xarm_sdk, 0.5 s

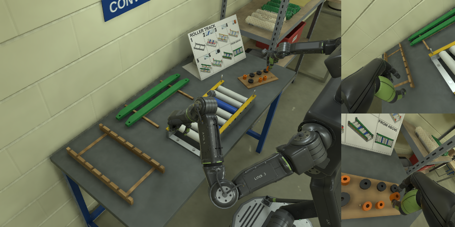R 485 -569 86, 0 0 -100, 64 -77 0, 6, tips 15 31 124, 16 61 125, 6 44 67, -10 40 59, -21 40 53. L 482 338 273, 0 0 -100, -99 -17 0, 17, tips 15 -24 125, 15 -69 126, 6 -43 74, -10 -40 66, -21 -39 60. Base. Camera -1 986 1156, 45 -55 -70, -77 -63 0
right.set_servo_cartesian([485.0, -569.1, 86.3, 179.9, -0.1, 39.9])
right.set_gripper_position(52)
right.move_thumb(15.2, 31.4, 123.8)
right.move_index(16.1, 61.0, 124.9)
right.move_middle(6.0, 43.6, 66.7)
right.move_ring(-9.5, 39.9, 58.8)
right.move_little(-21.0, 39.6, 53.5)
left.set_servo_cartesian([481.7, 337.9, 272.5, 179.9, 0.1, -80.3])
left.set_gripper_position(155)
left.move_thumb(15.1, -23.9, 124.6)
left.move_index(15.5, -69.3, 125.6)
left.move_middle(6.1, -43.4, 73.9)
left.move_ring(-9.7, -39.9, 66.1)
left.move_little(-21.0, -38.7, 59.7)
base.move(0.0, 0.0, 0.0)

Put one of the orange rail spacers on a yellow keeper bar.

right.set_servo_cartesian([555.3, -445.9, 128.9, 180.0, 0.0, 40.0])
right.set_gripper_position(0)
right.move_thumb(17.2, 50.1, 117.3)
right.move_index(18.7, 43.5, 118.3)
right.move_middle(6.0, 44.7, 62.6)
right.move_ring(-10.5, 41.7, 56.5)
right.move_little(-21.1, 40.9, 51.5)
left.set_servo_cartesian([483.1, 338.7, 271.7, 179.8, 0.0, -80.3])
left.set_gripper_position(153)
left.move_thumb(14.8, -23.5, 124.8)
left.move_index(15.4, -68.9, 125.5)
left.move_middle(6.5, -43.0, 73.5)
left.move_ring(-9.8, -39.8, 66.1)
left.move_little(-20.8, -38.6, 59.7)
base.move(0.1, 0.0, 0.0)
